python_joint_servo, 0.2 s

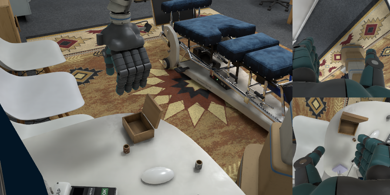R joints 17 71 49 -111 86 91, 412 -776 974, 10 0 -99, 55 83 6, 102, tips 0 -68 181, 43 60 184, 14 60 184, -14 60 184, -43 60 184. L joints 54 16 63 18 -115 99, 653 242 1018, 0 0 -100, 0 -100 0, 156, tips 0 97 180, 43 -93 183, 14 -93 183, -14 -93 183, -43 -93 183. Torso joints 600. Camera 1085 -456 1450, -75 -26 -60, -33 94 1
right.servo_j([0.299, 1.241, 0.863, -1.930, 1.493, 1.580])
right.gripper.move(0.102)
right.move_thumb(0.000, -0.068, 0.181)
right.move_index(0.043, 0.060, 0.184)
right.move_middle(0.014, 0.060, 0.184)
right.move_ring(-0.014, 0.060, 0.184)
right.move_little(-0.043, 0.060, 0.184)
left.servo_j([0.936, 0.273, 1.103, 0.313, -2.003, 1.732])
left.gripper.move(0.156)
left.move_thumb(0.000, 0.097, 0.180)
left.move_index(0.043, -0.093, 0.183)
left.move_middle(0.014, -0.093, 0.183)
left.move_ring(-0.014, -0.093, 0.183)
left.move_little(-0.043, -0.093, 0.183)
torso.move(0.600)

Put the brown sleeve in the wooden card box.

right.servo_j([0.388, 1.157, 0.859, -2.033, 1.479, 1.775])
right.gripper.move(0.081)
right.move_thumb(0.000, -0.057, 0.181)
right.move_index(0.043, 0.048, 0.184)
right.move_middle(0.014, 0.048, 0.184)
right.move_ring(-0.014, 0.048, 0.184)
right.move_little(-0.043, 0.048, 0.184)
left.servo_j([0.936, 0.273, 1.104, 0.315, -2.004, 1.732])
